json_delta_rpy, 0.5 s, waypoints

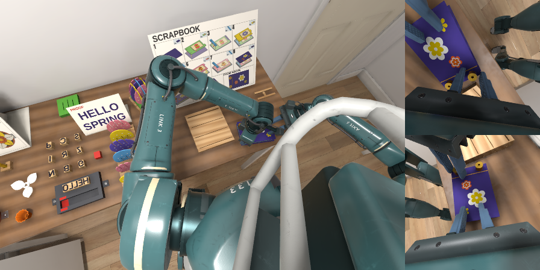R 417 -127 895, -19 60 -78, 95 31 1, 28. L 360 -27 893, 0 0 -100, -92 39 0, 33. Base. Camera 74 141 1596, 37 1 -93, 12 -99 4

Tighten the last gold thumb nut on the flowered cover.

{"right": {"position": {"x": -1.4, "y": -0.4, "z": -5.9}, "rotation": {"roll": -0.6, "pitch": 0.1, "yaw": 0.0}}, "left": {"position": {"x": 0.0, "y": 0.0, "z": -0.1}, "rotation": {"roll": 0.1, "pitch": 0.1, "yaw": 0.0}, "grip": 0.10}, "base": {"forward": 0.0, "left": -0.2, "turn_left": 0.0}}
